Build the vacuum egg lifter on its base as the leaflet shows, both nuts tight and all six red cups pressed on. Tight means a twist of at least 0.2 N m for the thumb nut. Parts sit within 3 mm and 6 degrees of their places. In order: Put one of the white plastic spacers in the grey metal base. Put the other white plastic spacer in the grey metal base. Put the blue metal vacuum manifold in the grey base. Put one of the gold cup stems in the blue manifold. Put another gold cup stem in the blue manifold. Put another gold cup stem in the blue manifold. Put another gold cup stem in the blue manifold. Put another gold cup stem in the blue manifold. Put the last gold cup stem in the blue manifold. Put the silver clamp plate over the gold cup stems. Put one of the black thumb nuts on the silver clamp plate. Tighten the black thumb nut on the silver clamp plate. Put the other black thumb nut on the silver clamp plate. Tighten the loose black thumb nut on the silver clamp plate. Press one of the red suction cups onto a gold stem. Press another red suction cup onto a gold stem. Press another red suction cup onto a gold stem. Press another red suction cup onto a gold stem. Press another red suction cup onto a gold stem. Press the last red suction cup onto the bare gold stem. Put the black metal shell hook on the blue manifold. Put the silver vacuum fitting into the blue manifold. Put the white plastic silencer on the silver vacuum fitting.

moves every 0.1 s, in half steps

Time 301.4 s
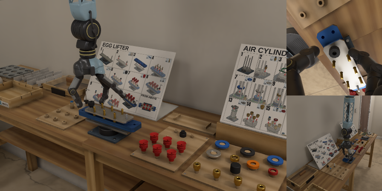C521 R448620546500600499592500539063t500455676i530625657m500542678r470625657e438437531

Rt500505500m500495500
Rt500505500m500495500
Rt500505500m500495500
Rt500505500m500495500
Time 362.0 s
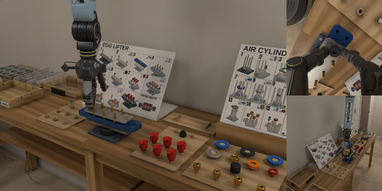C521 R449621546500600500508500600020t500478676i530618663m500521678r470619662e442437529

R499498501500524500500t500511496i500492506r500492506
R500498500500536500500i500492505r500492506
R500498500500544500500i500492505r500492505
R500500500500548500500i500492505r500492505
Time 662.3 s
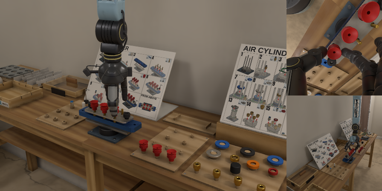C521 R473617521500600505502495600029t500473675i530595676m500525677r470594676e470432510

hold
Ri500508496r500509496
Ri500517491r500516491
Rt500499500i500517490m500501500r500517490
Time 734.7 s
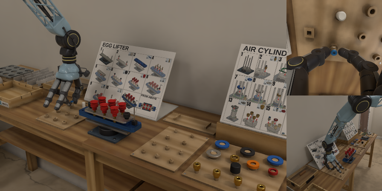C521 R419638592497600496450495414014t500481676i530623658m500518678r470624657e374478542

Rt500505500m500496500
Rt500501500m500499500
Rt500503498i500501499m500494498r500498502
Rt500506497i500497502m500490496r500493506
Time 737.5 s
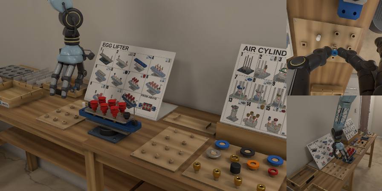C521 R430613568498600496450496414008t500483676i530595676m500515678r470595676e381444542

R529494432
R528496439
R523498446
R522498453
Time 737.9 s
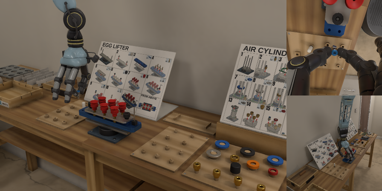C521 R435613555498600496450495414008t500483676i530595676m500515678r470595676e390439541

R518502464
R514510474
R509518483
R507522493
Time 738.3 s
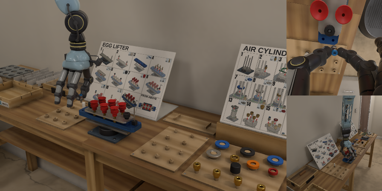C521 R438615548498600496450495414008t500483676i530595676m500515678r470595676e396439541

R504518499
R503514500
hold
R501502499
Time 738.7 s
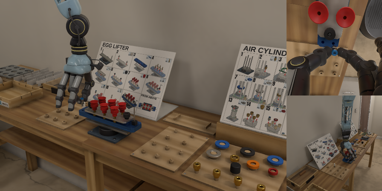C521 R439618548497600495450495414008t500483676i530595676m500515678r470595676e398442542

hold
R500500500
hold
hold
R500500500500498500500
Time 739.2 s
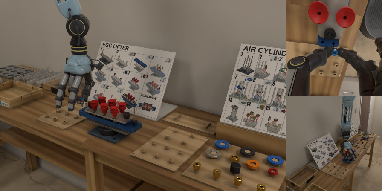C521 R439618548497600496450495414008t500483676i530595676m500515678r470595676e398442542

R503504500499492501500
R503508500497486503500
R501512501496482501500e487520504
R500512500496484501500
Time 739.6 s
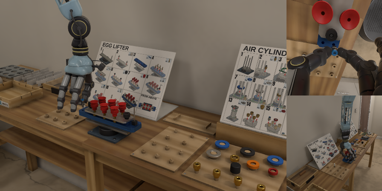C521 R440619549497600493458493410008t500483676i530595676m500515678r470595676e397444542

R499512499499492501500
R500510500
R501506501
R500504500
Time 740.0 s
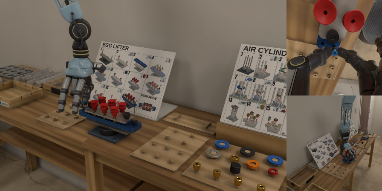C521 R440621549496600492461492408008t500483676i530595676m500515678r470595676e397447543

hold
R500502500
R501502501
R500502500
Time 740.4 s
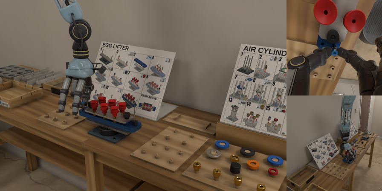C521 R440622549497600493461492408008t500483676i530595676m500515678r470595676e397447543

R500502500
R500502497
R501504499
R500504500t500507497i500499500
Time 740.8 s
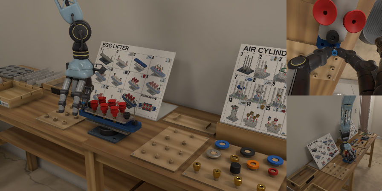C521 R440623549497600493461492408003t500485675i530595676m500512677r470595676e397448543

R500504500
R500504500
R500504500
R500504500
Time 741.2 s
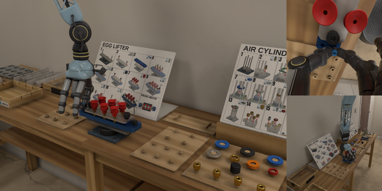C521 R440624549496600492461492408003t500486675i530594676m500512677r470595676e397448543

R500504500
R500504500
R500504500
hold
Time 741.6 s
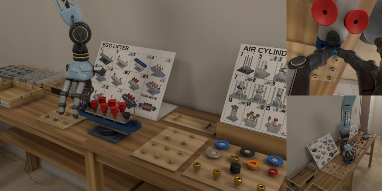C521 R439624549496600492461492408003t500486675i530594676m500512677r470595676e398449543

R500502500
R500502500
R500504500
hold
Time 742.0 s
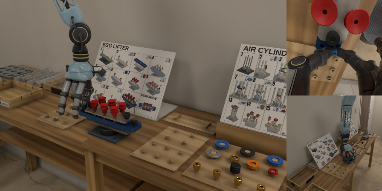C521 R439625549497600493461492408003t500486675i530594676m500512677r470595676e398450543

R500500500
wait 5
R501498501t500504499m500493497
Rt500501499m500498499
Rt500499500m500500499
Rm500500499
Rt500499500m500500499
Rt500499500m500501500
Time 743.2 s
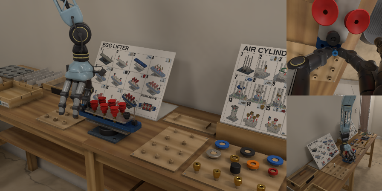C521 R439625549497600493461492408007t500485675i530594676m500515677r470595676e398449543

Rt500497500m500502500
Rt500493500i500510495m500507500r500510495
Rt500492501i500520489m500507501r500517491
Ri500520488m500505501r500517490
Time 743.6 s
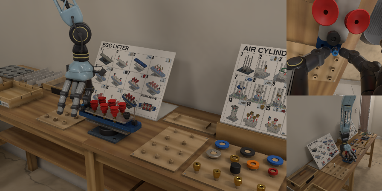C521 R439625549497600493461492408019t500478675i530608669m500521678r470607670e398449543

Rt500496501i500518488r500516489
R500498497i500511492r500514490
R500494497i500507494r500510492
R500486500i500503497r500506495
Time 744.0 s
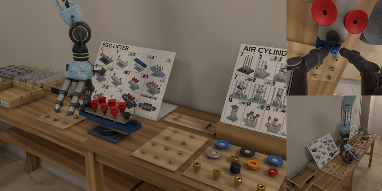C521 R439624548497600493461492408023t500476676i530622659m500522678r470622659e398449543

R500482500i500503498
R500474500
R500468500
R500460500
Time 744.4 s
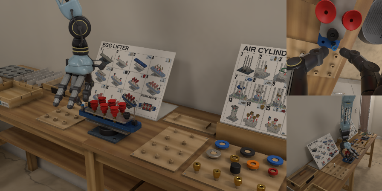C521 R439618549497600493461492408023t500476676i530625657m500522678r470625657e397444542

R500456500
R500456503500496500500
R498464504500490500500
R498476507500482500500
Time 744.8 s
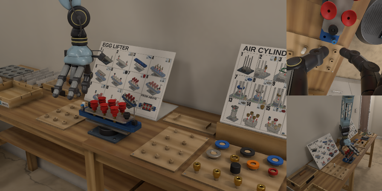C521 R439609549497600493466492406023t500476676i530625657m500522678r470625657e395436541

R497490511500474500500
R498496515500468500500
R499500517500466500500
R498500518500466500500
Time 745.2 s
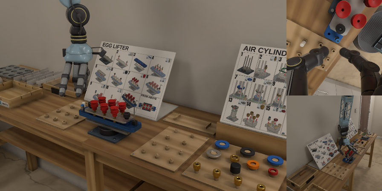C521 R439609553499600492489492401023t500476676i530625657m500522678r470625657e394435540

R497500517500466500500
R497500517500468500500t500499500m500501500e496502501
R498500515501468501500
R498500515501466501500
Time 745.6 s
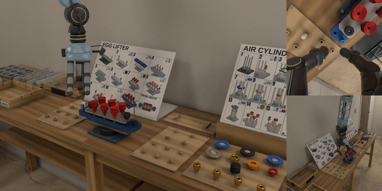C521 R438609556500600493514493401024t500475676i530625657m500523678r470625657e394435541

R499500517503466500500
R497500517501468499500
R498500515500466500500e496502498
R498500515500466500500
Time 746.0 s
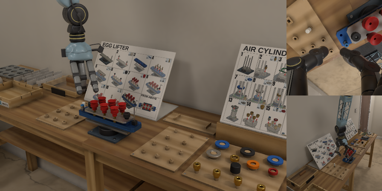C521 R438609560502600493539493408025t500475676i530625657m500523678r470625657e394435540

R499500517501468501500
R499498517501468501500
R498500515503466500500
R497500517501466499500
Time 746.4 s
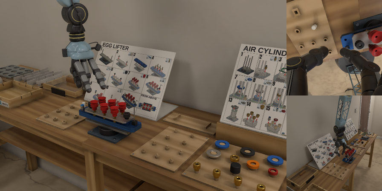C521 R438609564503600495560494420025t500475676i530625657m500523678r470625657e396434540

R497502517500466500500
R497502517500466500500
R498500515501468501500
R498500515501468501500
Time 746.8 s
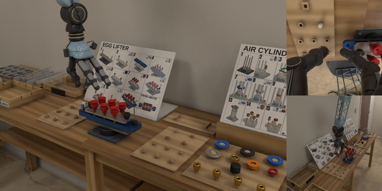C521 R437609567504600496578495438025t500475676i530625657m500523678r470625657e398434540

R499502517501466501500
R497506517500466500500
R497510517501468499500
R496514520501468499500t500499500m500501500
